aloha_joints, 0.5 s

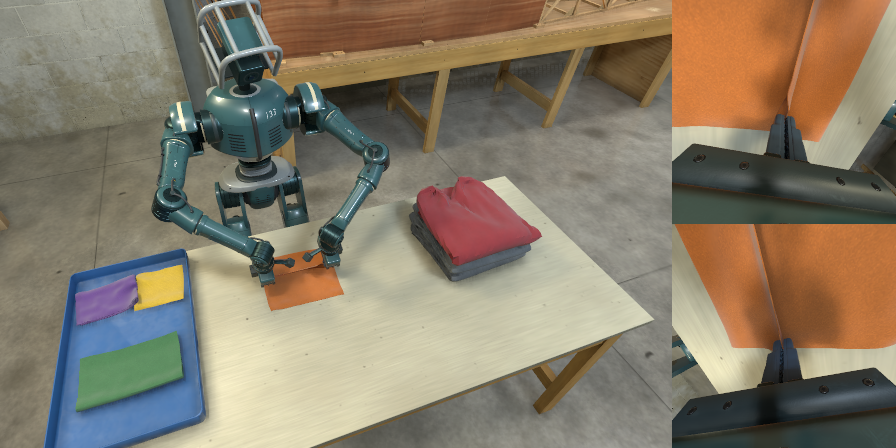R joints 82 16 -115 75 -75 71 -35, 427 -77 823, -31 0 -95, 95 -1 -31, 2. L joints 79 28 -110 81 -81 74 -39, 429 142 827, -30 -1 -95, -95 0 30, 2. Torso joints 444. Base. Camera 1325 -137 1938, -67 24 -70, 33 94 0
[1.385, 0.482, -1.925, 1.412, -1.409, 1.293, -0.682, 0.02, 1.425, 0.284, -2.016, 1.317, -1.300, 1.234, -0.609, 0.02, 0.444, 0.000, 0.000, 0.000]

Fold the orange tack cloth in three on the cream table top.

[1.380, 0.467, -1.925, 1.370, -1.403, 1.307, -0.706, 0.03, 1.427, 0.282, -2.017, 1.332, -1.306, 1.232, -0.601, 0.04, 0.444, 0.000, 0.000, 0.000]
